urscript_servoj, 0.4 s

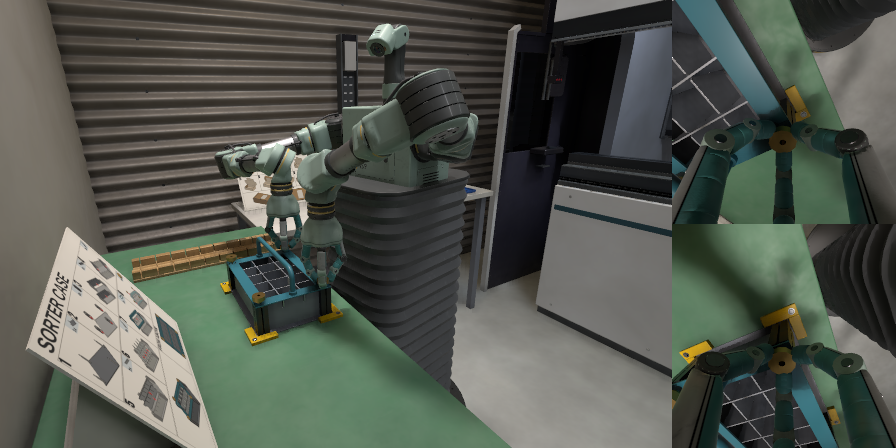R joints 75 30 -83 130 -142 121 120, 357 -93 93, 1 0 -100, -45 89 0, 20, tips 0 -20 146, 14 8 145, -15 9 145. L joints 108 31 -124 124 -111 72 -121, 399 141 92, 0 -1 -100, -99 16 0, 20, tips 0 16 145, 16 -9 146, -17 -10 146. Torso joints 404. Base. Camera 840 750 472, -59 -74 -32, -78 63 -3
servoj([1.3176, 0.5158, -1.4468, 2.2647, -2.4779, 2.1129, 2.1025]) # right
rq_move(219) # right
set_thumb([0.000, -0.020, 0.146]) # right
set_index([0.014, 0.008, 0.145]) # right
set_middle([-0.015, 0.009, 0.145]) # right
servoj([1.8836, 0.5475, -2.1589, 2.1634, -1.9331, 1.2602, -2.1146]) # left
rq_move(218) # left
set_thumb([0.000, 0.016, 0.145]) # left
set_index([0.016, -0.009, 0.146]) # left
set_middle([-0.017, -0.010, 0.146]) # left
set_torso([0.404])
set_base([0.000, 0.000, 0.0000])

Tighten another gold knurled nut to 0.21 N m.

servoj([1.2427, 0.5041, -1.3572, 2.2588, -2.5717, 2.2433, 2.5354]) # right
rq_move(245) # right
set_thumb([0.000, -0.004, 0.138]) # right
set_index([-0.002, -0.005, 0.134]) # right
set_middle([0.002, -0.005, 0.133]) # right
servoj([1.9257, 0.5229, -2.2163, 2.1551, -1.8843, 1.2019, -2.6592]) # left
rq_move(245) # left
set_thumb([0.000, 0.003, 0.138]) # left
set_index([-0.005, 0.001, 0.133]) # left
set_middle([0.003, 0.000, 0.135]) # left
set_base([0.000, 0.000, -0.0004])
